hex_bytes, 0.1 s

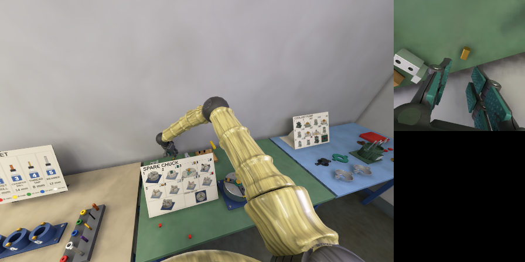R -194 766 795, 19 92 35, -89 0 46, 36. Base. Camera 833, 0 57 82, 100 0 0

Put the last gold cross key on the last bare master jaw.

84680086680B80281AACC800800800
